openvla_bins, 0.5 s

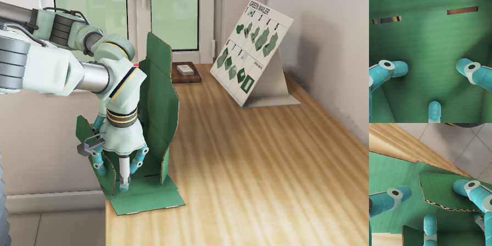R -132 107 1256, -6 77 63, -18 -63 76, 51, tips 0 -36 145, 39 20 150, -19 11 142. L -161 63 1455, 0 94 34, 75 -23 62, 71, tips 0 46 146, 34 -21 146, -42 -17 146. Base. Camera 1355, 0 -94 -34

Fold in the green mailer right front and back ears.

126 125 137 138 127 130 146 128 128 128 127 128 125 129 128 128 128 128 128 128 128 128 133 128 128 128 132 126 129 129 126 128 128 128 128
